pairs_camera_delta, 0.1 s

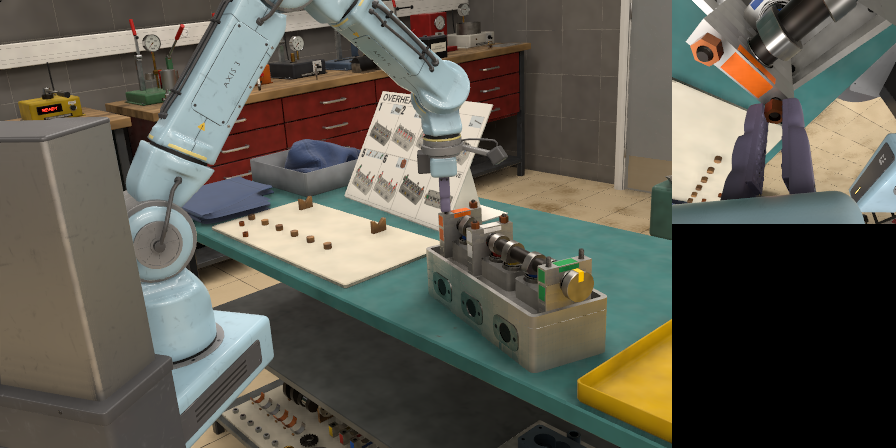R 189 -35 1205, 10 95 31, -13 32 -94, 12. Base. Camera 535, -9 -94 -32

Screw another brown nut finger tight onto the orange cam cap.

position x=+0 y=+2 z=+0 grip=-12 | base forward=+0 left=+0 turn_left=+0.0
